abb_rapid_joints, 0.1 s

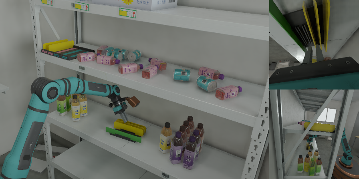R joints 16 23 90 -33 64 92, 823 -328 102, -4 -50 -87, 100 -6 -1, 13. Base. Camera -661 -961 1043, 85 33 -40, 38 -92 5
MoveAbsJ [15.7,23.2,90.2,-32.9,64.0,91.9], vmax, fine, tool0;
g_MoveTo 13.2;
Set_base [0.0,0.0,0.0];

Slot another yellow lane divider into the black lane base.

MoveAbsJ [15.8,23.5,90.8,-33.3,62.9,92.7], vmax, fine, tool0;
Set_base [0.0,-0.1,0.0];
